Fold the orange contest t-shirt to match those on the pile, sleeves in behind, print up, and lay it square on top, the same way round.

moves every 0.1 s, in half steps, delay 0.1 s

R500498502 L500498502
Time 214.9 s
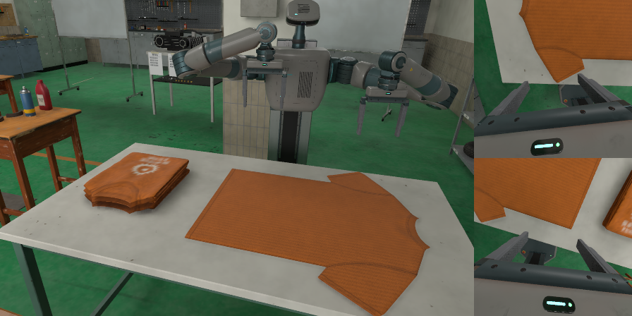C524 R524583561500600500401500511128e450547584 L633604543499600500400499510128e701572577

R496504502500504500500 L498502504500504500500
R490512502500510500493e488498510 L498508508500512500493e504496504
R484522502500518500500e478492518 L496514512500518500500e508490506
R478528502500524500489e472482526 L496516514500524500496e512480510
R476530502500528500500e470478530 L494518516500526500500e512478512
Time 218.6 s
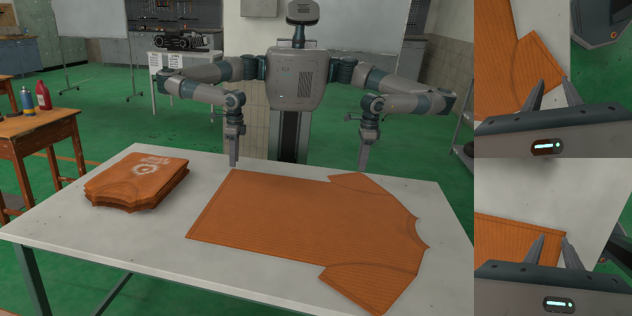C524 R498645560499600499524501597044e426570606 L628646555500600501523499597046e707582585

R500508502500508500500
L500502502500502500500
hold
R500498502 L500498502
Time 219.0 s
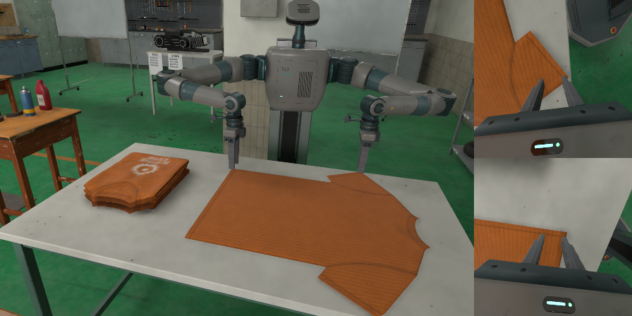C524 R498646560499600500528501596044e426570606 L628647555500600501527499596046e707582585

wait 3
R500496502 L500496502
R500496504 L500496504
hold
hold
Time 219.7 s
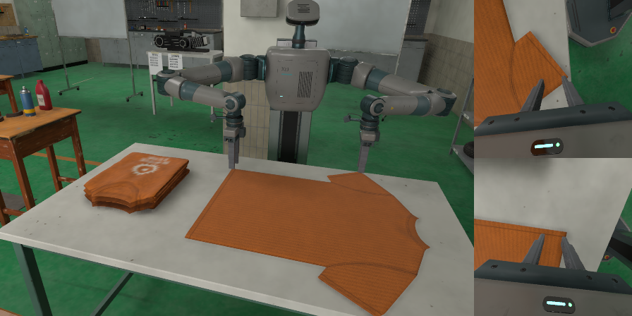C524 R497646561499600500528501596044e426570607 L628647555500600501527499596046e707582585

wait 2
R500502500 L502504502
R502508500 L502508502
R502514502 L502516500
R502520502 L502520500498500500500
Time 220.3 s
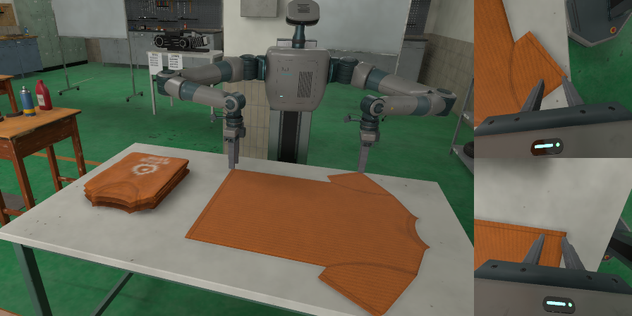C524 R498647560499600500528501596044e426571606 L628647556500600501527499596046e708582585

R502522502 L502524500
R502524500 L502526502
R502524500 L504526502
R500522500500500498500 L504524502
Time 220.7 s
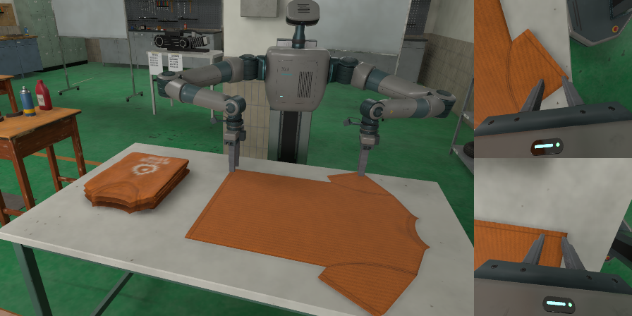C524 R498651560499600500528501596044e427573606 L628652555500600500527500596046e708585586

R500520502 L504520500
R500516502 L502514500
L500508502
R500504502 L500504502
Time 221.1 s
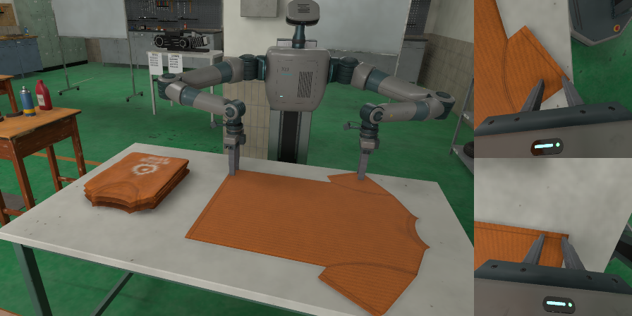C524 R498654560500600500528500596044e427575606 L629655555500600500527500596046e708586586

hold
hold
R500502500 L500502500
R500502498500500500496 L498502498500500500496
L498502496
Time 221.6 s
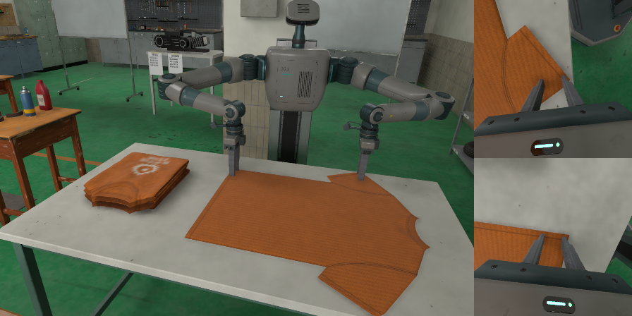C524 R498654560500600499528501596041e427575606 L629655555500600500527500596044e708586586

R500502496500500500496 L498502494500500500495
R498502496 L498502494
R498500494500500500495 L498502494498500500495
R496500494 L498504494
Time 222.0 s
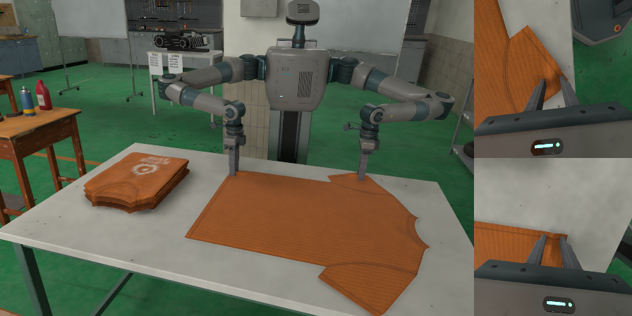C524 R498654559500600499528501596031e427575606 L629655554500600500527499596032e707586586

R498500494500500500496 L498504496500500500496
R498500496 L498504496500500500500
R498502496500500500496 L498504494500500500495
R498502496 L496504494
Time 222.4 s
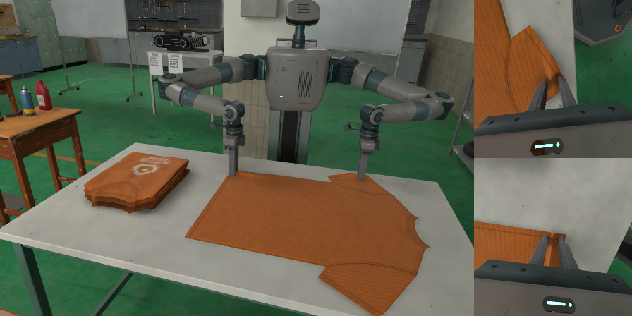C524 R498654558500600499528501596023e427575606 L628655553500600500527500596023e707586585

R498502496500500500496 L496504494500500500496
R498502494 L496504494
R498502494500500500495 L498504494500500500495
R498500494 L498504494
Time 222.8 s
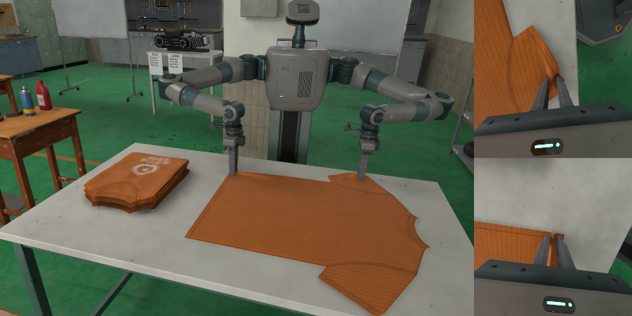C524 R497654557500600499528501596014e428575605 L628655552500600500527499596015e706586585

R498500496500500500496 L498504494498500500496
R498502494e504494494 L498504494
R498502496 L498504494
hold
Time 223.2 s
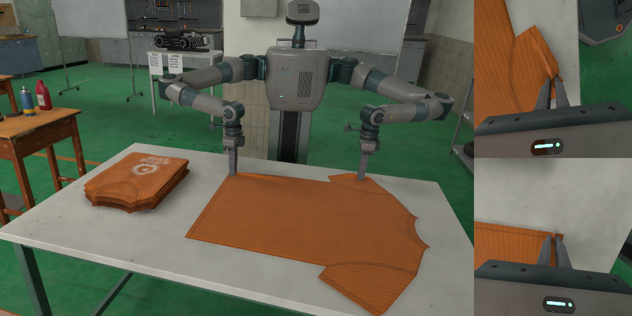C524 R497654556500600500528500596010e428574605 L628655551500600500527500596011e706586584

hold
hold
R500502500500500500497 L500504500500500500497
R500502500500500500505
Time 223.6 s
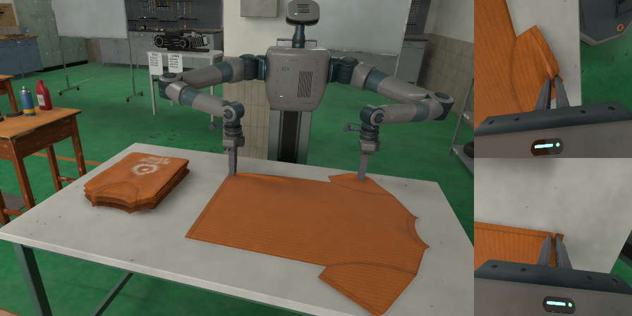C524 R497654556500600500528500596010e428574605 L628655550500600500527500596011e706586584

R500502500500500500515
hold
R500502500500500500490 L500504502500500500495
R500502500500500500490
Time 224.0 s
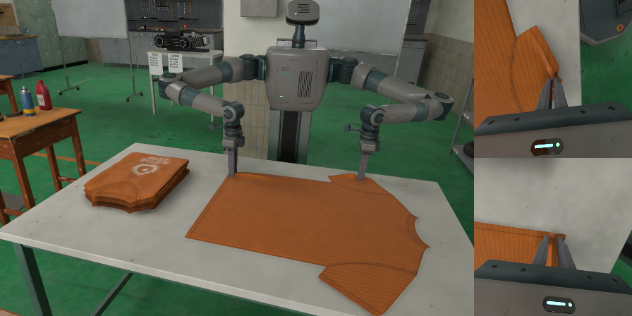C524 R497654556500600500528500596021e428574605 L628655550500600500527500596003e706586584

R500500500500500500494
R500500502500500500495
hold
R502502502
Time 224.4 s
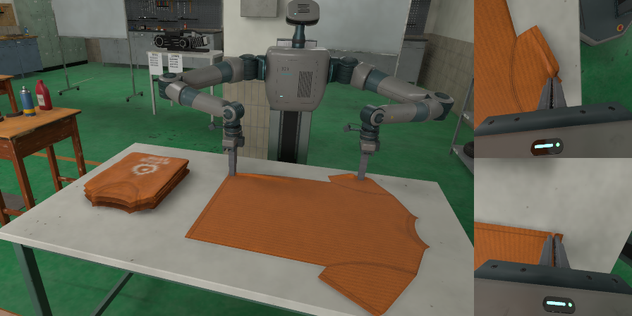C524 R497654556500600500528500596005e428574605 L628655550500600500527500596003e706586584

hold
R502502502500500500490
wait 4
R500494500 L498488502
R500488500 L498472500
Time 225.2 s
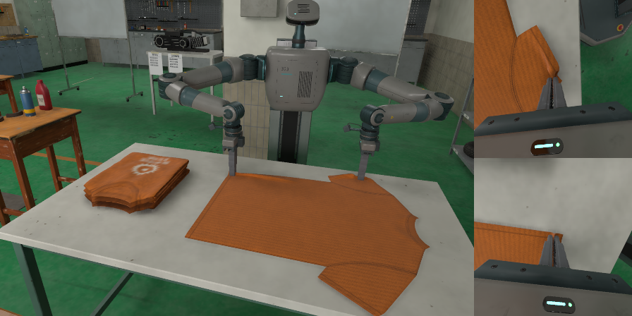C524 R497654556500600500528500596004e428574605 L628655550500600500527500596003e706586584

R500482500502500500500 L498458498502500500500
R500478500 L498448496504500498500
R500478500504498498500 L496444494
R498478498504498498500 L494440490504500498500
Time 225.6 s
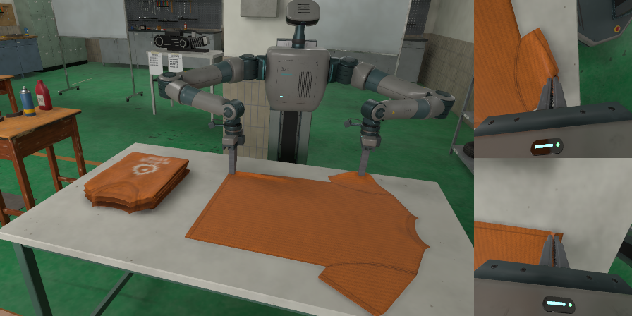C524 R497651556500600501528499596004e428572605 L627648549501600501527498596003e705583582

R496478496504500498500 L494436484
R496478494504500500500 L492434480504502498500
R496476492504500500500 L490432472504502498500e474464470
R496476490506500498500 L488430464506500498500e472464468
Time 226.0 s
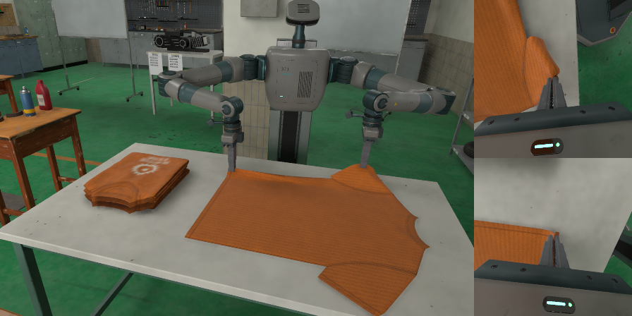C524 R496648554501600503528497596004e428571604 L626637546501600503527496596003e702578579

R496476488 L488432456e466462466
R494478486506500498500 L486432450506500498500
R494478484 L484436444e456462462
R492480484504500500500 L482440440504500498500e458448464
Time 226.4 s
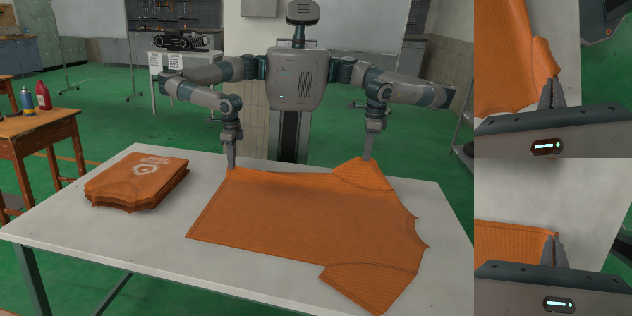C524 R495644552502600506528493596004e429569603 L624626538502600507527493596003e697571573

R492482482504500500500 L484446436504500498500e454446464
R494484480504500498500 L482450434504500498500e450452464
R494486480506500498500e508500490 L482458434504500498500e448452466
R494488480e514494484 L480466434e448456470
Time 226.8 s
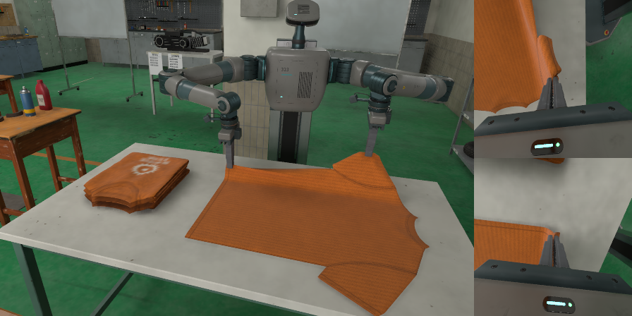C524 R494642548503600509528491596004e430568601 L621618527503599510527489596003e689563567

R494490482504500500500 L480474436502500500500e444468468
R494490482504500500500 L482478438502500500500e444480470
R494492484 L484482442502500498500
R496496484504500498500 L486486446502500498500
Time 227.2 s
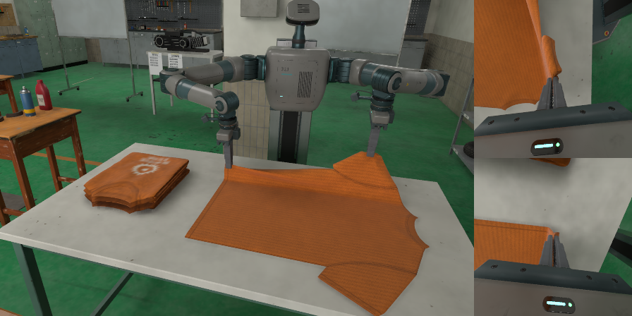C524 R493641545503599511528488595004e432567599 L618614516503599512527487596003e680558563

R496496486 L486490452
R496498490 L488494460502500500500
L492496474
hold
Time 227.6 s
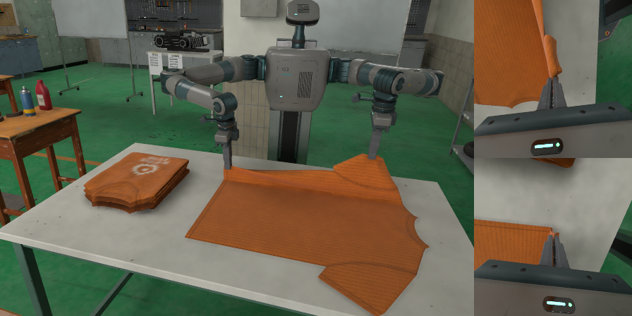C524 R492640543504599513528487595004e433567598 L616613508504599514527486595003e673557559

hold
hold
hold
R500498500502500500500
hold
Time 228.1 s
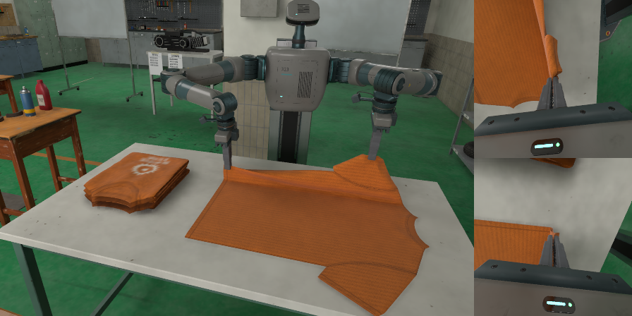C524 R492640543504599512528487595004e433567598 L615613508504599513527486595003e673557559

hold
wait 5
R502498504
L502498504 B501500500
R502498506 L502498508 B502501499
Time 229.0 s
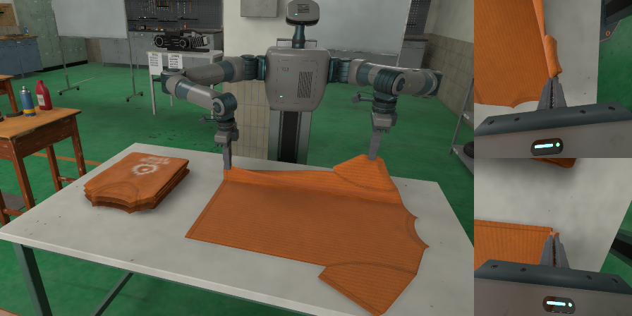C524 R492640542504599513528486595004e433567598 L615613508504599513527486595003e673557559

R502498508 L504498510 B503501498
R504498510 L506498514 B505501497
R506498512500498500500 L508498518500498500500 B506502497
R506498512 L508498522 B507502496
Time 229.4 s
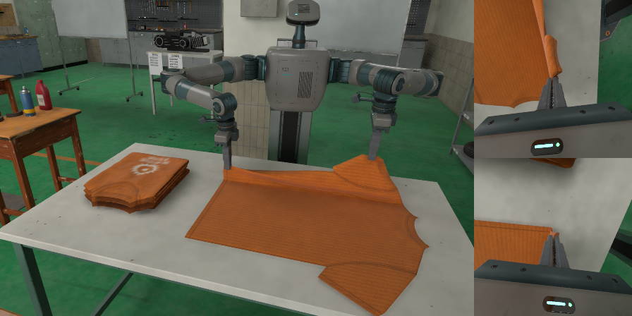C524 R492640542504599513528486595004e433567597 L615613507504599513527486595003e674557557

R508498516 L510500526 B508502495
R508498518500498500500 L512498530500498500500 B510503495
R508498520500496500500 L512498532 B511504495
R510498520 L514498534502496500500 B511503494
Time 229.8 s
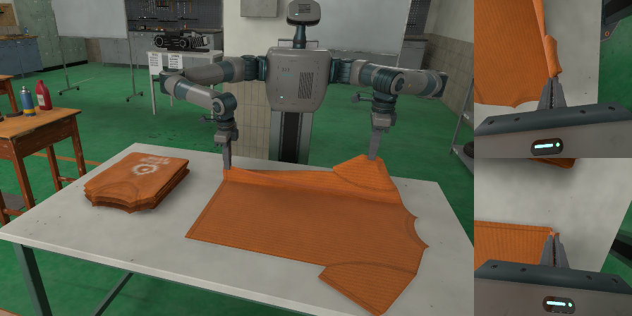C524 R492640542504599513528487595004e432567596 L615613507504599513527487595003e677558554

R512498522500496500500 L517500536502496500500 B512503493
R511498526 L515498540 B513504493
R511498528502496500500 L515498542500496500500e526496513 B514504493
R513498528502496500500 L517498543502496500500 B515504492
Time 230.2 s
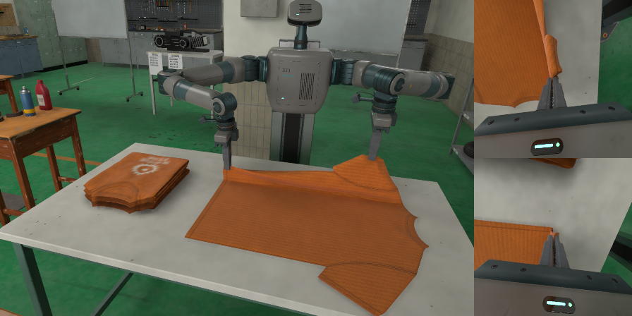C524 R492640542504599512528487595004e430568594 L615613507504599513527487595003e681558549

R513498530502496500500 L518498547 B516504492
R513498529500496500500 L518498549502496500500 B516505491
R513498529500496500500 L520498549500496500500 B516505491
R514498531500496500500 L519498551500494500500 B516505491
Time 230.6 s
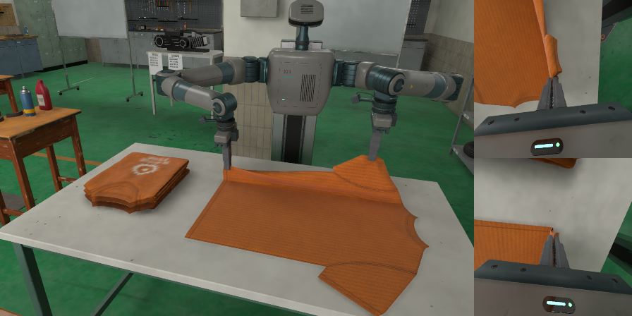C524 R492640542504599513528487595004e428568592 L615613506504599513527486595003e684558542

R514498531502496500500 L521496551 B517505491
R514500533502496500500 L520498551502496500500 B517505491
R514500531502494500500 L520498551502496500500 B517505491
R515498531 L518500553502496500500 B517505491
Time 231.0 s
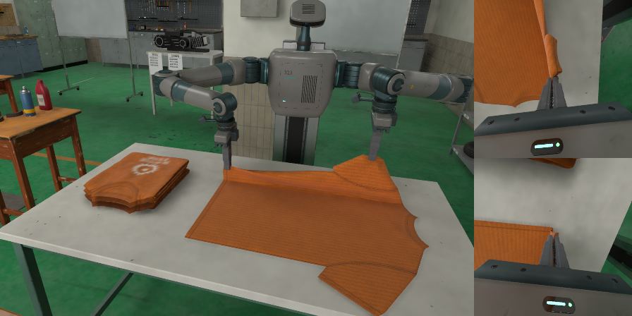C524 R492640542504599513528486595004e427568590 L615613506504599513527487595003e688558536

R515498533500496500500 L519498553502496500500 B517505491
R513498533500496500500e495494507 L519498550502496500500 B517505491
R513498531500496500500 L519498550502494500500 B516504491
R513498529500496500500 L517498548 B516504492
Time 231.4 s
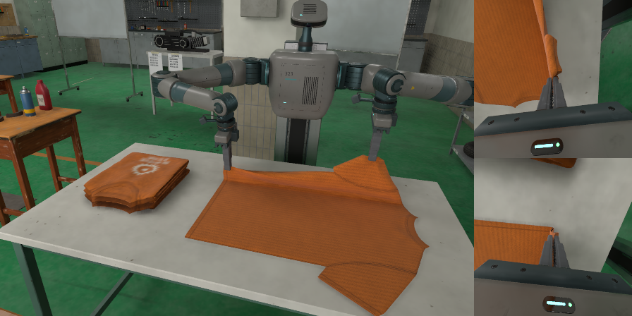C524 R492640542503599513528487595004e425568588 L615613506504599513527486595003e691559529

R513498529502496498500 L518498548500496500500 B516504492
R512498529500496500500 L518498546500496500500 B515505492
R511498527500496500500 L517498542 B514504492
R512498527500496500500 L518498542502496500500 B513504493
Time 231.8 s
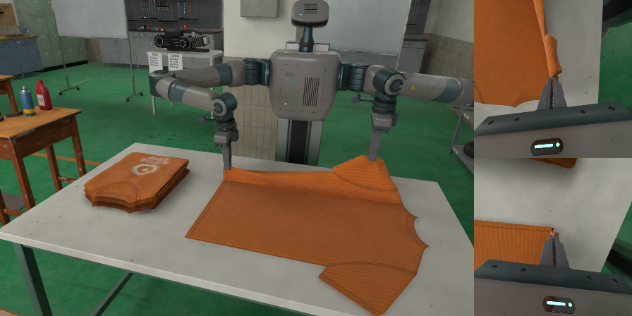C524 R492640541504599513528486595004e423568586 L615613506504599513527487595003e693559523

R511498525 L516498540 B513504493
R509500523502496500500 L513498536502496500500e516494512 B512504494
R511498521 L513498532 B511503494
R509498519500496500500 L511498531 B509502495
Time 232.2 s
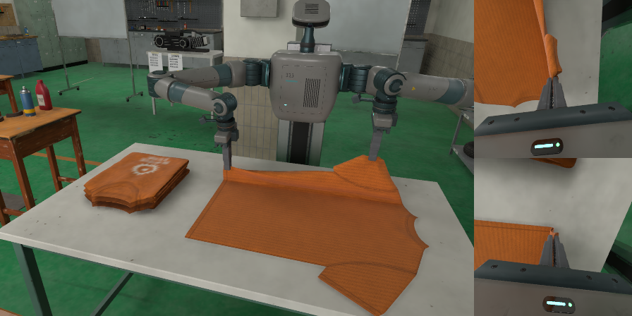C524 R492640541504599513528486595004e422568584 L615613506504599513527486595003e694558518

R507498517 L509498529500498500500 B508502495
R505498515 L508498527 B507502496
R504498513500498500500 L508496521500498500500 B506502497
R506498509 L507498517 B505502498
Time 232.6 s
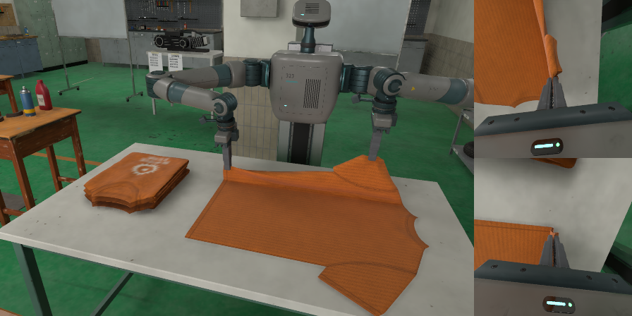C524 R492640542504599513528487595004e421568584 L615613506504599513527486595003e695558515

R504498510 L504498513 B504501498
L504498510
R501500506
hold
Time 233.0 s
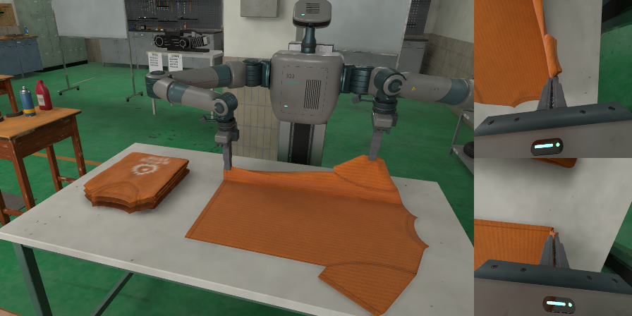C524 R492640542503599513528487595004e421568583 L615613507504599513527486595003e695558514

L501498504
hold
hold
hold
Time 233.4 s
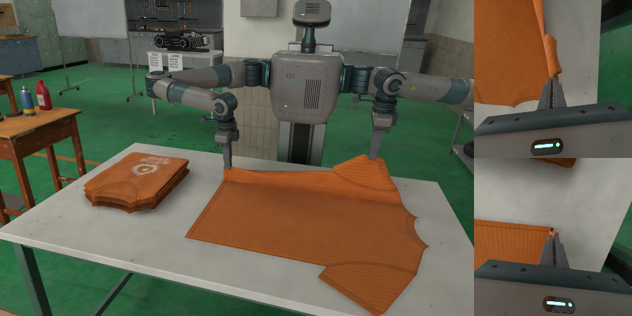C524 R492640542504599513528487595004e421568583 L616613507504599513527486595003e695558514

hold
hold
R498498500504500499500 L496498489504500499500
R498500498508500499500 L492500477508500499500
R497500494512500498500 L490502463511500496500
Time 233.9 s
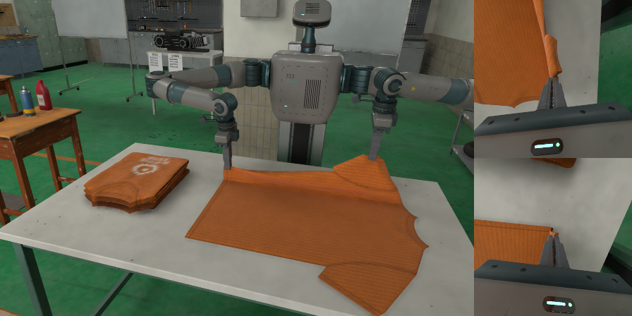C524 R492640542504599515528485595004e421568583 L615613505504599515527484595003e694558513

R499500492514500498500 L489504459511500496500
R498500490515500495500 L488504455511500496500
R496500490515500495500 L488506455511500496500
R494502487517500495500 L486510454513500496500e459494475
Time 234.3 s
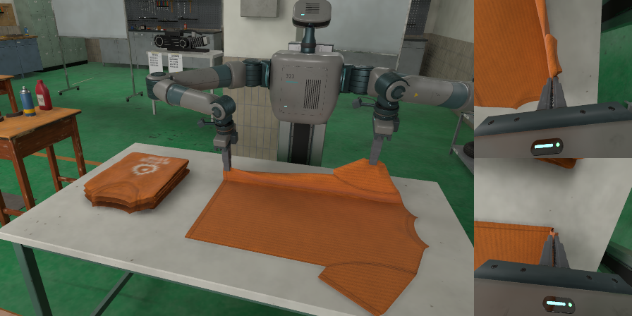C524 R492641540506597523527476593004e423569580 L613614498506597522526477594003e689560509

R494502487519500495500 L486514452513500496500e457486475
R493504485521500494500 L483518448515500495500e446486471
R495504485521500494500 L485522446515500495500e442488469
R495506485521500494500 L485526446517500495500e440490470
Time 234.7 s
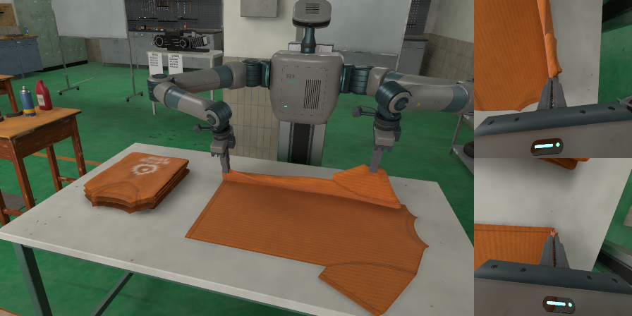C524 R491642537509594534527465590004e425571575 L610617489509594532526467591003e681558505

R495506485521500494500 L484530444517500495500e431498467
R496508487523500494500 L485538446517500495500e427504468
R496508487523500494500 L485542448517500493500e422502469
R496508487523500494500 L486544452517500493500
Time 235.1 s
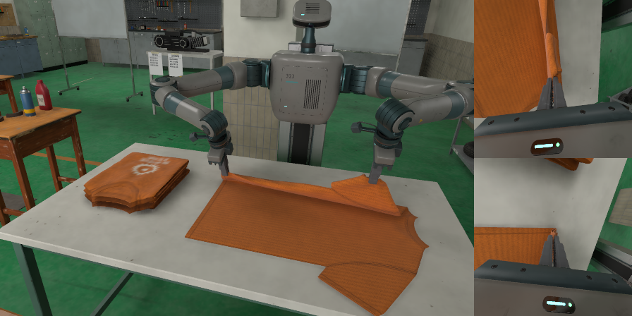C524 R490643534513588546525452584004e429573570 L608623480512590542525456587003e670557500

R496508487523500494500 L486544456515500493500
R496512489523500494500 L489550461515500495500e420526473
R496514489523500494500 L490554465515500495500e417522476
R496514490521500494500e536516461 L491556469515500495500e415526480
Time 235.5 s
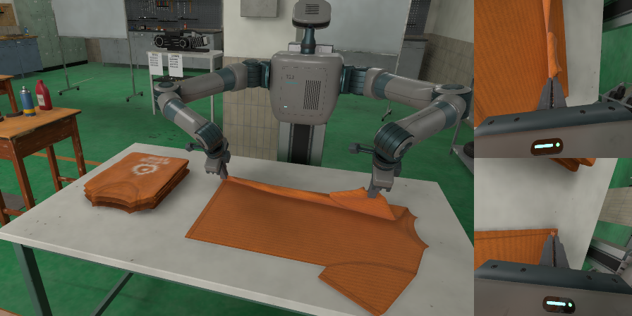C524 R489645532516580558523440577004e434576565 L606631472514585551523447581003e658560496

R496514490519500495500e534512464 L491554471515500495500
R499512492519500495500e534504464 L494554477515502495500
R499510494517500495500e533504466 L495552481513502496500
R499510494515500495500e533504466 L496550487511500496500
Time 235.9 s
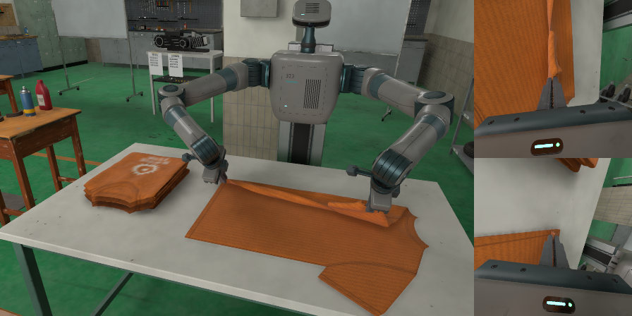C524 R489647530519572567521431569004e439577559 L604641468516579559522439576003e645567493

R499508496515500495500e531506470 L496544490511500496500
R498508498514500498500e530504473 L497540494510500496500
R498506498512498498500e528502475 L497534496510500496500
L500522500
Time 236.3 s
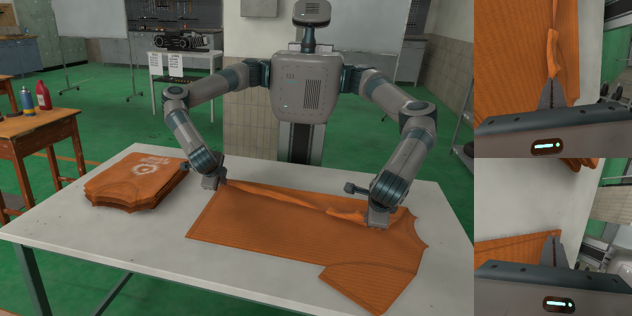C524 R488649529520566572519425563004e443577555 L603648466518575564520434572003e635574493

R500502502
R500498502502500500500
hold
hold
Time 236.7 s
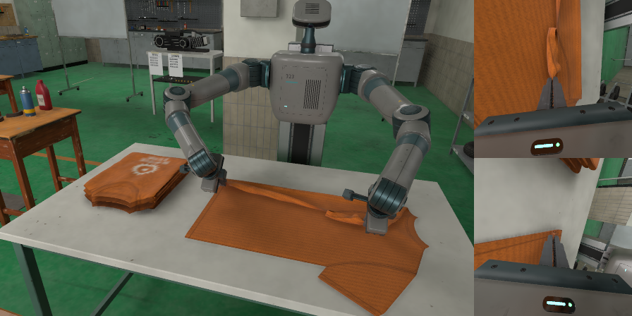C524 R488649529520565573519424562004e444577554 L603650466518574565520433571003e634576493

L500498502
hold
hold
hold
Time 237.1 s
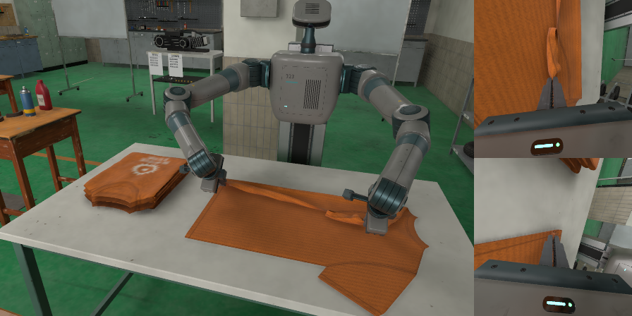C524 R488649529520565574519424562004e444577554 L603650465518574565520433571003e633576493

hold
hold
L501498506
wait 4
R503496504e507494493 L504490510
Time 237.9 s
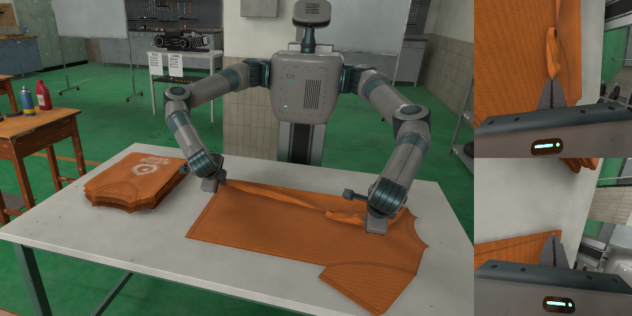C524 R488649529520565574519424562004e444577554 L603650466518574565520433571003e634576493

R503494508e505488493 L505484515
R506490509e503480495 L507476519
R506488511e501482496 L508474523e520476501
R506488513e500486498 L508476525e518474499
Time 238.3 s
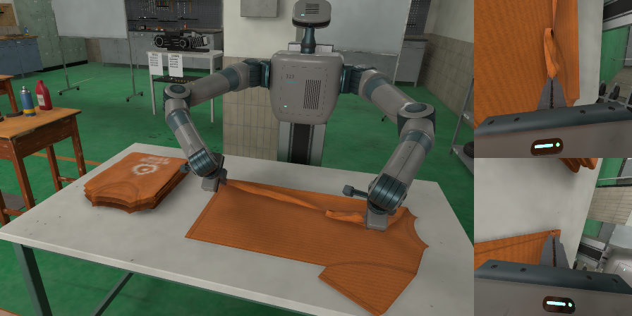C524 R489648530520565573519424562004e444574554 L604647468518574565520433571003e638573493

R506492513e500492500 L509480527e520476499
R506494513 L508486525e518484501
R506496511 L506492523
R506498511 L506500521
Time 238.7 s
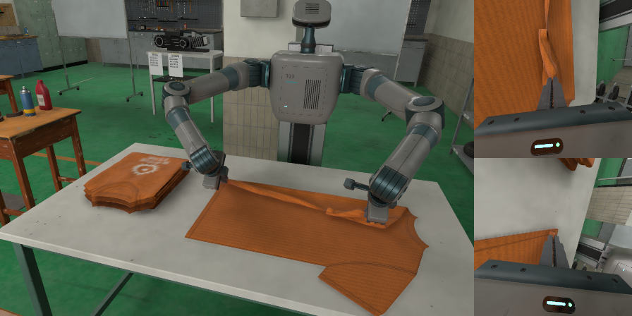C524 R490647532520565573519424562004e443573555 L605644472518574565520433571003e643568493

R504500511 L505508519
R504502511 L505514517
R504504510 L503518516
R503504508 L502520514
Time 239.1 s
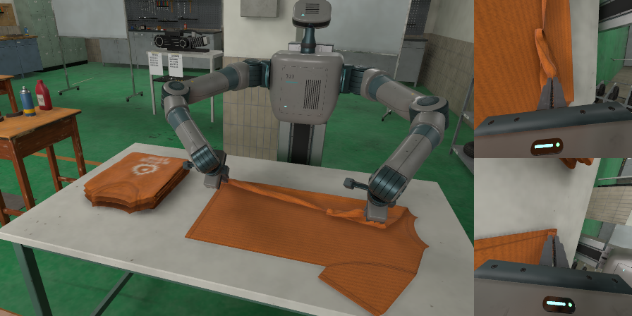C524 R490648533520565573519424562004e442573555 L606647474518574565520433571003e646569494

R503504508 L502518510
L503512508
hold
hold
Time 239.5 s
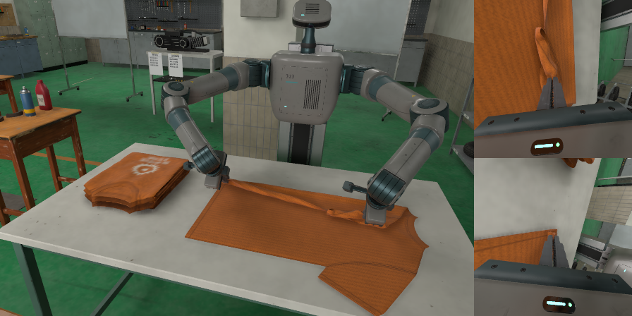C524 R491649534520565574519424562004e442573556 L606649475518574565520433571003e647571494

hold
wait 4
R501496504498500500500 L501484508496500501500
R501494506496500501500 L502470512492500501500
R502492510494500501500 L505452517489500504500
